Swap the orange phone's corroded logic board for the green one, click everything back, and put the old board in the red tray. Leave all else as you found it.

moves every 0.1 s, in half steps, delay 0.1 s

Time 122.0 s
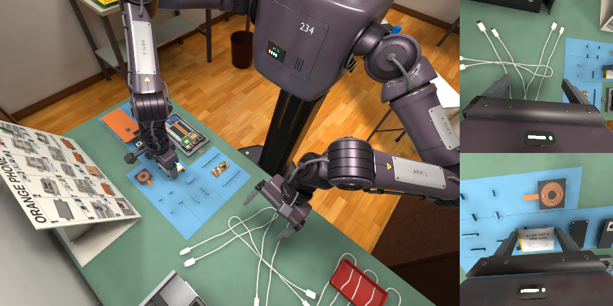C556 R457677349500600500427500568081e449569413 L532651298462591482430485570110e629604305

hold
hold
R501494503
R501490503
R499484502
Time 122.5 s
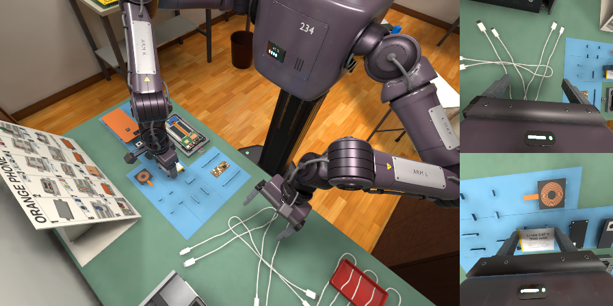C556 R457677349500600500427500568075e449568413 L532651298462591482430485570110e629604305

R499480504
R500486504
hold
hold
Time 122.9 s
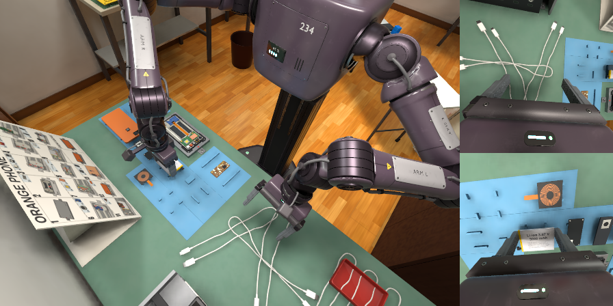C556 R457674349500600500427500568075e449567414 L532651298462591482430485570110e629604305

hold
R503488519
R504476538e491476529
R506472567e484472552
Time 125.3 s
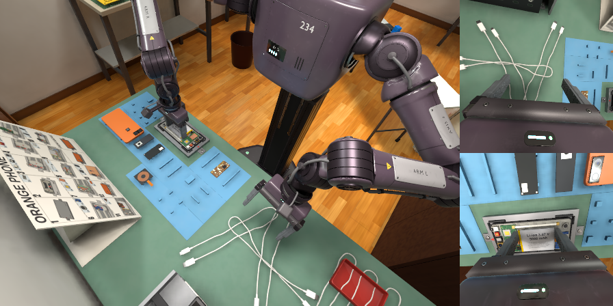C556 R461674389500600500426500567075e442570451 L531651298462591482430485570110e629603305

hold
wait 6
R502498501
hold
hold
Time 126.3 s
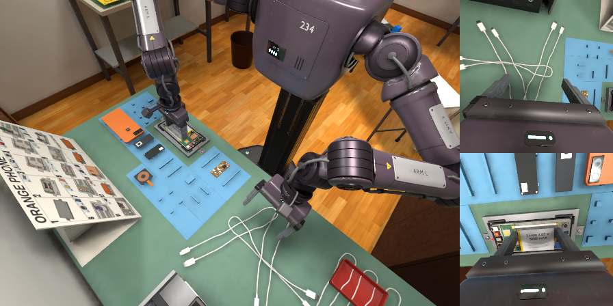C556 R461674389500600500426500567080e442570451 L531651298462591482430485570110e629604305

R502500501
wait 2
R501494503
R500490506
R493492519
R485496533
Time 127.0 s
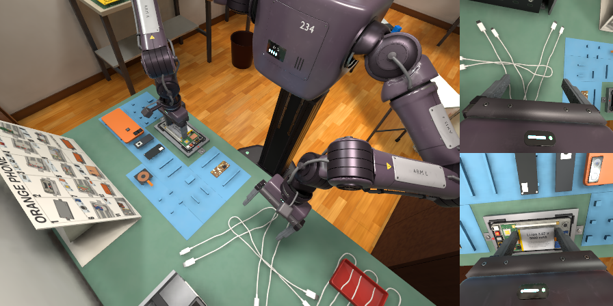C556 R461673389500600500426500567080e442569452 L531651298462591482430485570110e629603305

R481498544
R480500546
R487500533
R493500517
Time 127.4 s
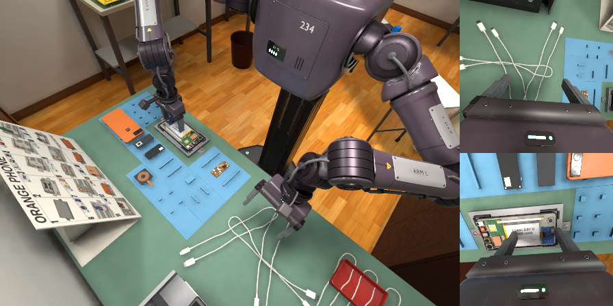C556 R457673398500600499426500567080e444570462 L531651298462591482430485570110e629603305

R498502506e500510504
R499506502e499510502
R501508503e499508497
R502506501
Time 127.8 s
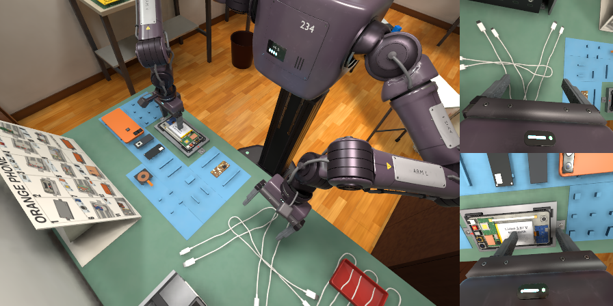C556 R456674400500600500426500567080e444572465 L531651298462591482430485570110e629603305

R502506501
hold
hold
R501492503
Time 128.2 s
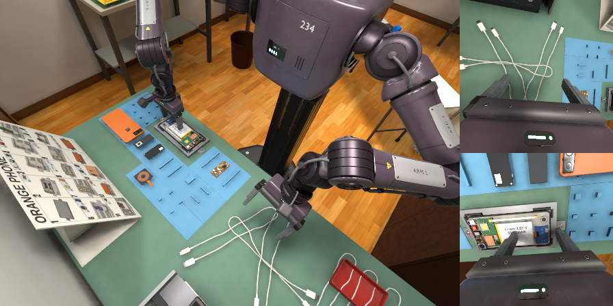C556 R456674400501600499426501567080e444572465 L531651298462591482430485570110e629603305

R500480500502504501500
R496472488500518500500
R494474478500532500500
R489482468500548500500
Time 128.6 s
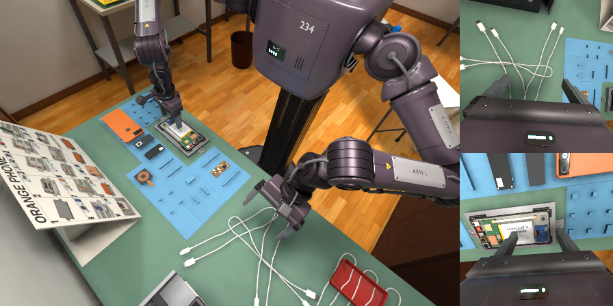C556 R456671399501600499430501572080e445571465 L531651298462591482430485570110e629604305

R485492457502560501500
R484500453502564501500
R483500455500564500500e492498454
R483498455499564502500e493496457
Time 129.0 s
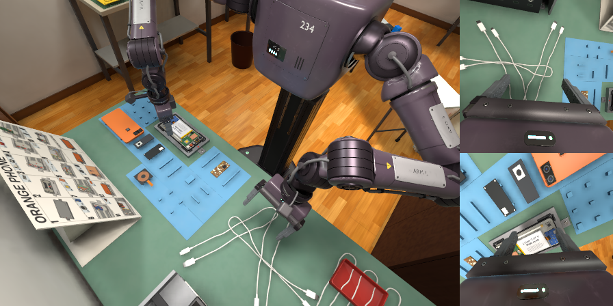C556 R452669390500600500466500594080e443571457 L531651298462591482430485570110e629604305

R483498455499566502500
R483498455500566500500
R483498457500564500500
R483500457500564500500
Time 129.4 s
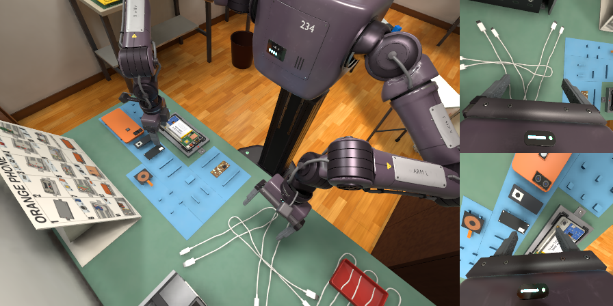C556 R448669379500600500516500599080e442572447 L531651298462591482430485570110e629603305

R483500457499564502500
R487502463499554502500
R490508470498542499500e502506468
R495514485498524499500
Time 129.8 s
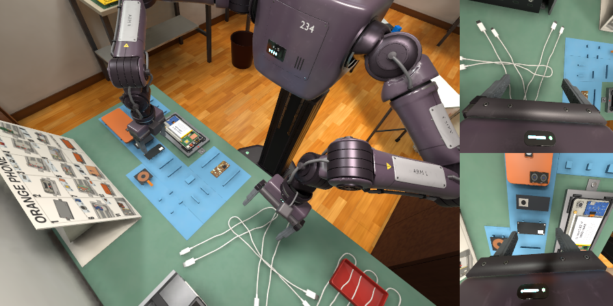C556 R444669369500600500559500581080e442574439 L531651298462591482430485570110e629603305

R499514497500508500500
R501510503
R501506503
hold
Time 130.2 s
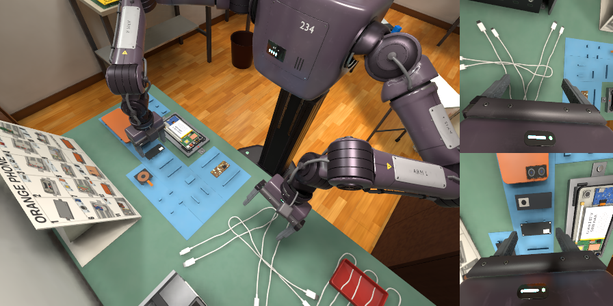C556 R444672367500600500567500574080e442575436 L531651298462591482430485570110e629603305

hold
hold
R499508502
R499518502
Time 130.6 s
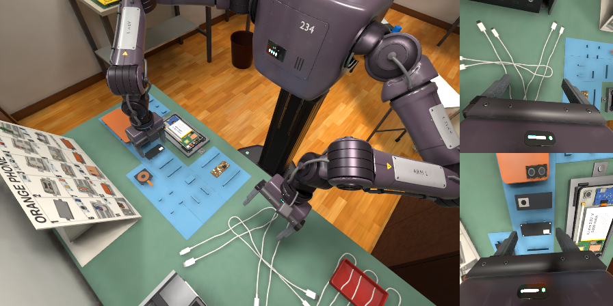C556 R444673367500600500567500574080e442575436 L531651298462591482430485570110e629603305

R501522503
R501520503
R501512503
R501506503
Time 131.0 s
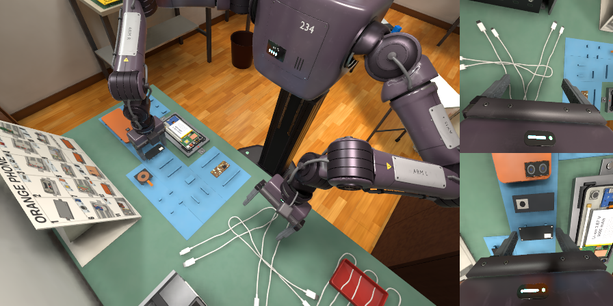C556 R443677367500600500567500574080e442578435 L531651298462591482430485570110e629603305

hold
hold
R500498500499500502482
hold
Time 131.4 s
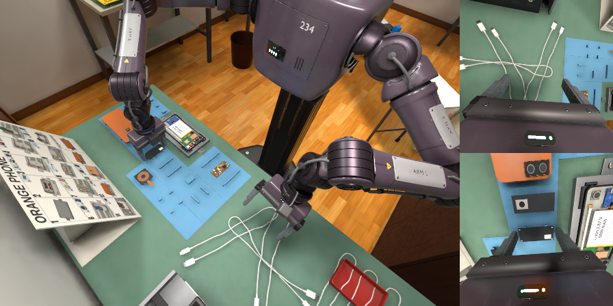C556 R443678367500600500567500574080e442578435 L531651298462591482430485570110e629603305

hold
hold
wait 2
R501498503
R501494503
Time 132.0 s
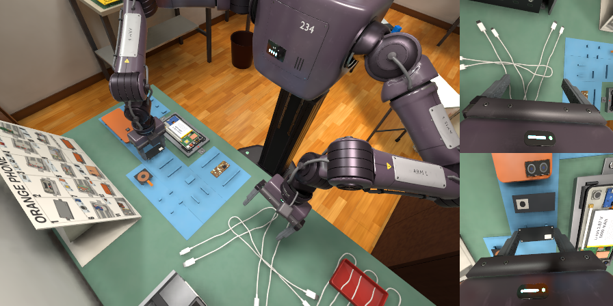C556 R443678367499600500567501574071e442578435 L531651298462591482430485570110e629603305

R501490503
R501486503
R501482503
R502486501
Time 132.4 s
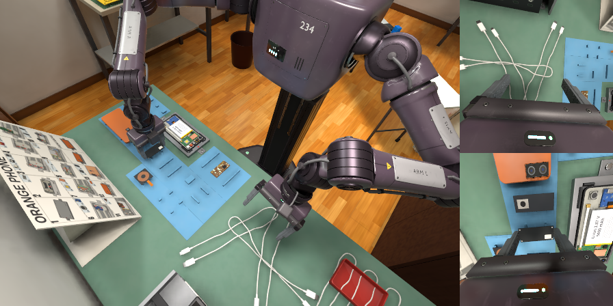C556 R443676368499600500567501574071e442577436 L531651298462591482430485570110e629603305

hold
hold
hold
R519486512
R541472521
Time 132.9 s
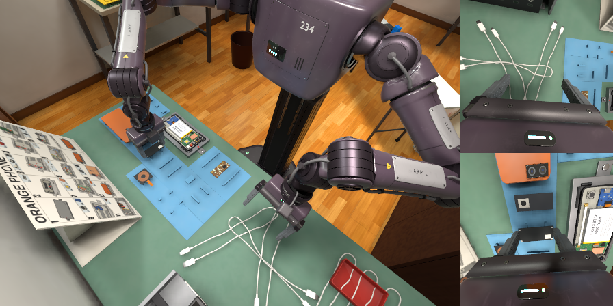C556 R443675367499600500567501574071e442577436 L531651298462591482430485570110e629603305

R567470533
R586476543501502498500e498492523
R595486548e497494518
R592496545e498494506
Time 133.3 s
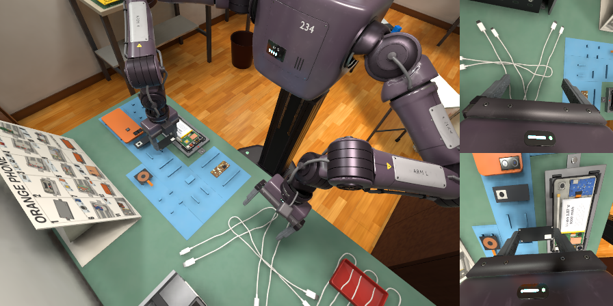C556 R457669374499600499568501574071e442575441 L531651298462591482430485570110e629603305

R572506535e500490494 Le498500499
R549510524e501496487
R525516514e501504492
R507516505
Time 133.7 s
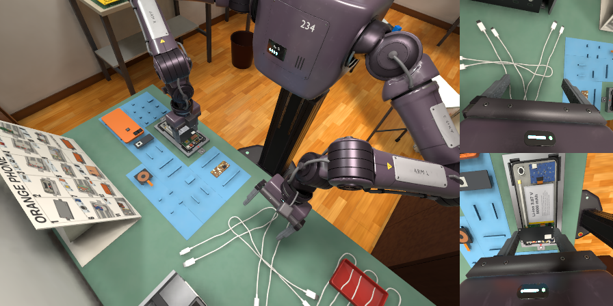C556 R473670381500600500568500573071e442573442 L532651298462591482430485570110e629603305

R501510503
hold
hold
hold
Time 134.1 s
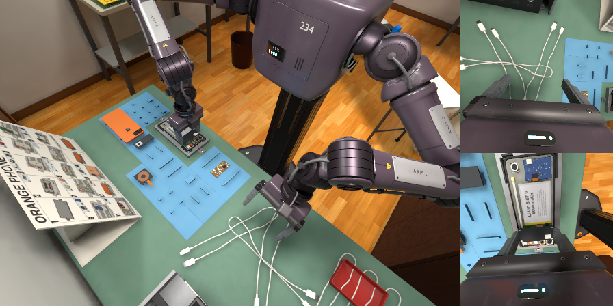C556 R474672382500600500568500573071e442574441 L531651298462591482430485570110e629604305

R499504502
R499508502500502500500
R499508502
R502504501500500500514
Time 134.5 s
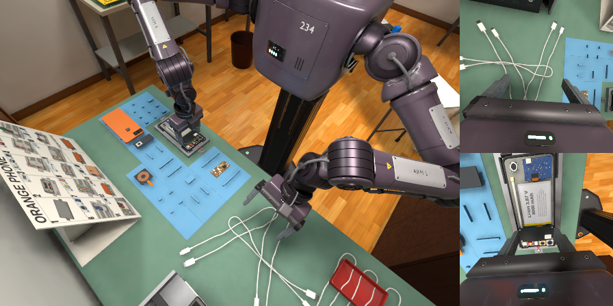C556 R474674382500600500568500573071e442575441 L531651298462591482430485570110e629604305

R502502501499500502506
hold
R501498503500500500500
hold
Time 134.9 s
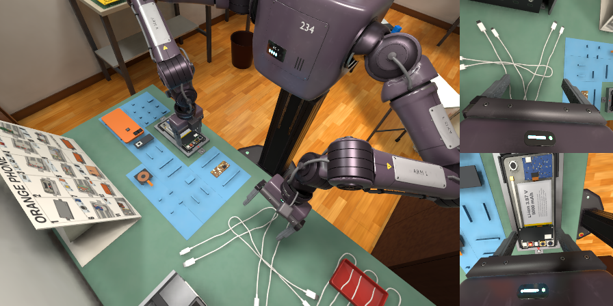C556 R474674382499600500568501573085e442575441 L531651298462591482430485570110e629604305

hold
R499500502
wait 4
R500494500
R495490496
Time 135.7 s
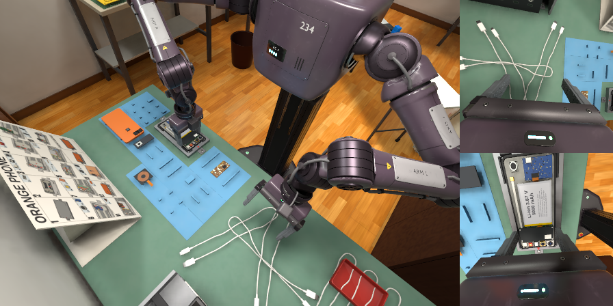C556 R474674382500600500568500573077e442575441 L531651298462591482430485570110e629604305

R482492480
R471496465500498500500
R471498465
R478500474
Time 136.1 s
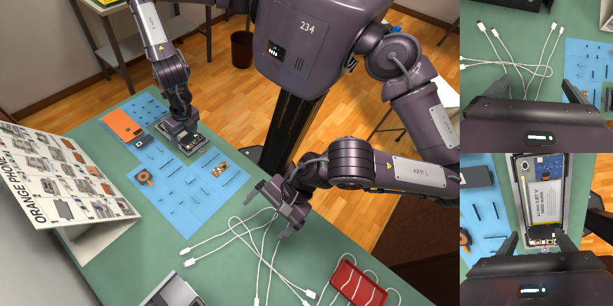C556 R470673377500600500568500573077e442575438 L532651298462591482430485570110e629604305

R489502489
R498504499
R501506503
R501506503
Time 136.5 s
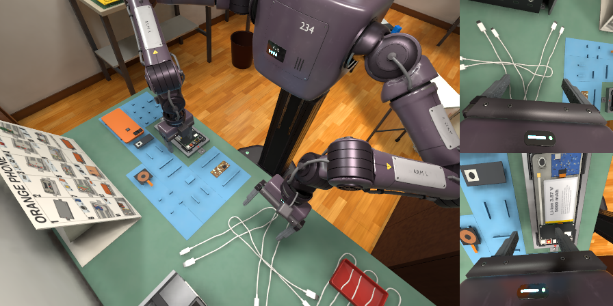C556 R467673373500600500568500573077e442575436 L531651298462591482430485570110e629603305

R499506502
hold
hold
R499492502
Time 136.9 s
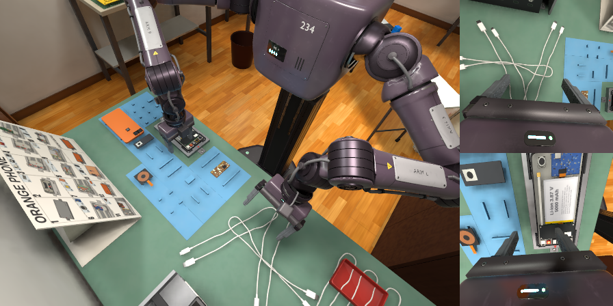C556 R467674373500600500568500573077e442575436 L532651298462591482430485570110e629603305

R497478503497500501503
R481472505
R458474509
R429484511e499482523
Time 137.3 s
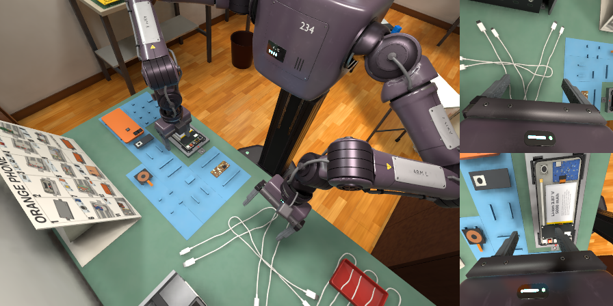C556 R464670374500600500568501574077e442574438 L531651298462591482430485570110e629604305

R407494513e499486523
R396500513 Le496502500
R400502514
R418502513
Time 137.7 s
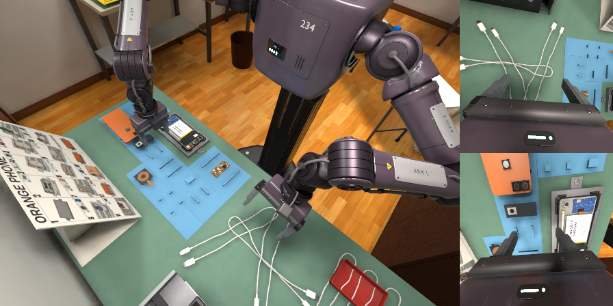C556 R443669377500600500568500573080e442571445 L531651298462591482430485570110e629603305

R442504510
R472510506
R490512503
R499510502
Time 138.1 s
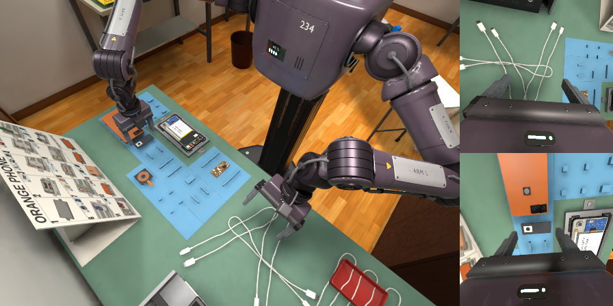C556 R432671378500600499568500574080e442572446 L531651298462591482430485570110e629603305

R502506501
hold
hold
hold
R501508503
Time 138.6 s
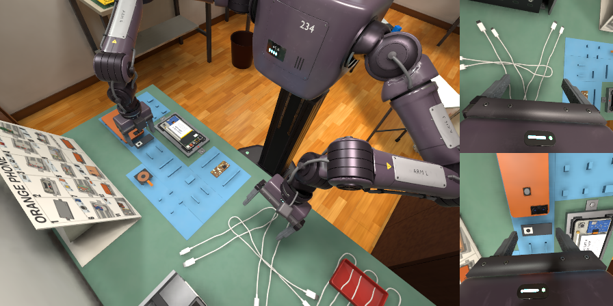C556 R432672378500600499568501573080e442573446 L531651298462591482430485570110e629603305

R501518503
R504522501
R502520501
R502514501
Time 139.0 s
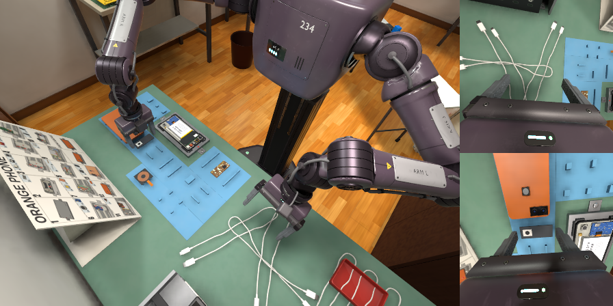C556 R432675378500600499568501573080e442574445 L531651298462591482430485570110e629603305

R502506501
hold
hold
R501498503500500500482
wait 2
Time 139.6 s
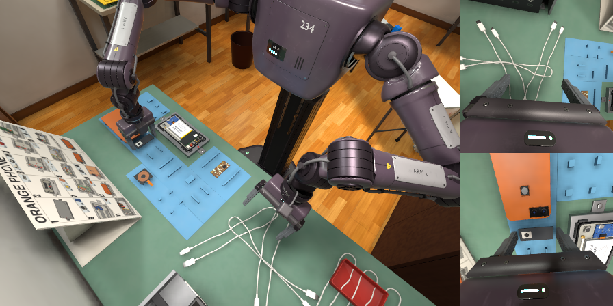C556 R432678378500600500568500573080e442575444 L531651298462591482430485570110e629603305

hold
hold
hold
hold
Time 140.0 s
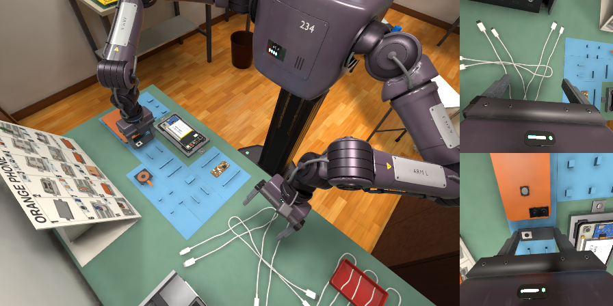C556 R432677378500600500568500573071e442575444 L531651298462591482430485570110e629603305

hold
R502496501
R502492501
R502488501
R501484503e501488496
R501484503
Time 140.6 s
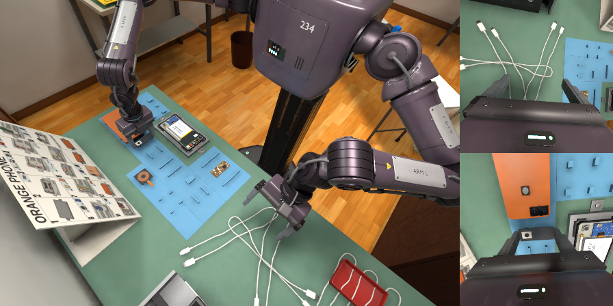C556 R432676378500600499568501573071e442575445 L531651298462591482430485570110e629603305

hold
hold
hold
R513486516
R529474531
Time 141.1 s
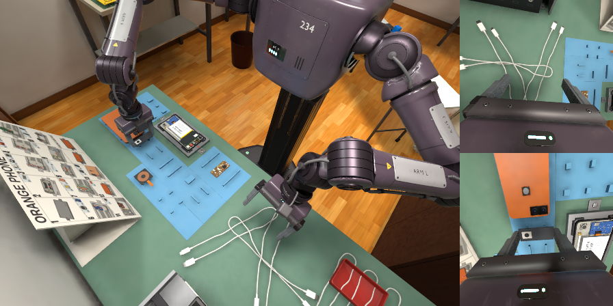C556 R432674378500600500568501573071e442573445 L531651298462591482430485570110e629603305

R546472553
R561478569
R567486576
R565496571
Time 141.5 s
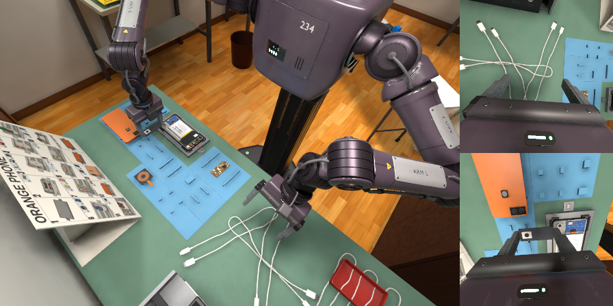C556 R442669389499600499568501573071e443572457 L531651298462591482430485570110e629603305

R550506554
R532512534
R515516517e502500501
R506516507
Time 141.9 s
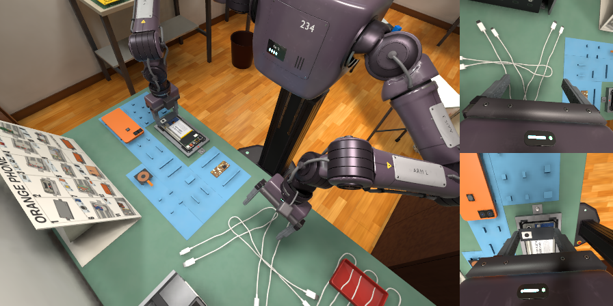C556 R452670400500600499568501573071e445574469 L531651298462591482430485570110e629603305

R501508503
hold
hold
hold
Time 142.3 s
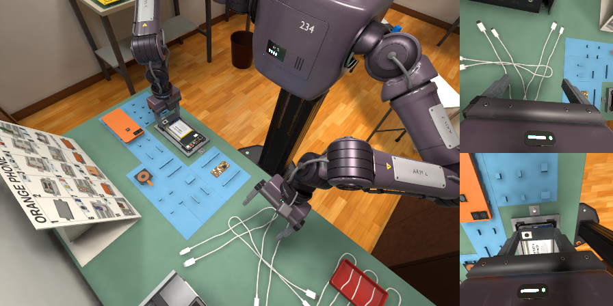C556 R453672401500600500568500573071e445573469 L531651298462591482430485570110e629604305

R500504500
R501510498
R502510501
R502504501500498500514
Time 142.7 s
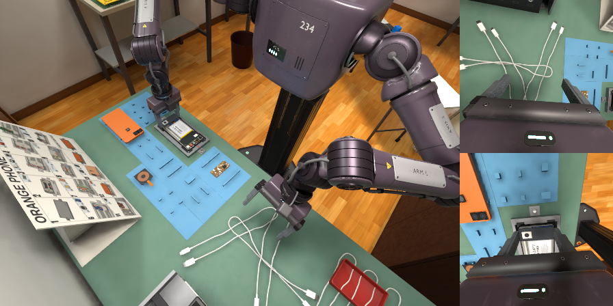C556 R453673401500600500568500573071e445574468 L531651298462591482430485570110e629604305

R502500501500500500506
hold
hold
hold
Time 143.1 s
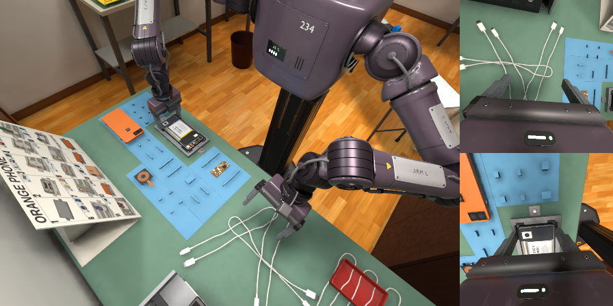C556 R453674401500600500568500574085e445574467 L531651298462591482430485570110e629604305

hold
hold
hold
R500494500
R495488496
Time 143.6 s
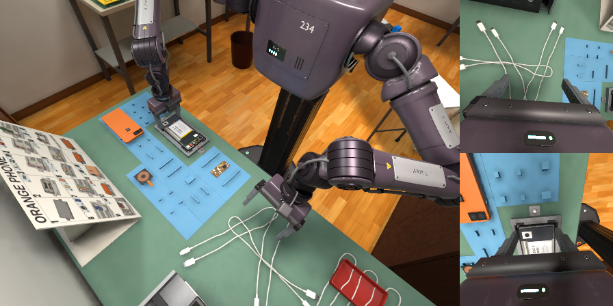C556 R453674401500600500568500574077e445574467 L531651298462591482430485570110e629604305

R482490480
R470496467
R470500467
R478500474
